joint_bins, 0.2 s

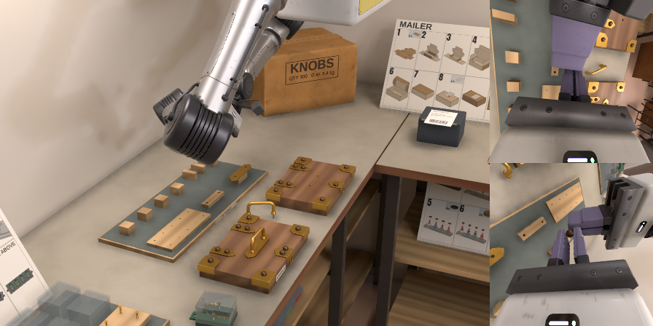R joints 42 19 -103 101 41 -21 97, 257 120 961, -8 81 -58, 13 59 80, 11. L joints 1 47 -48 116 -117 62 -46, 245 155 950, -17 -56 -81, -98 1 20, 2. Torso joints 587. Base. Camera -539 1464 1648, 42 -80 -43, -89 -46 -1

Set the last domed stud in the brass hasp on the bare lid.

128 128 128 128 128 128 128 19 128 128 128 127 131 128 127 26 128 128 128 128
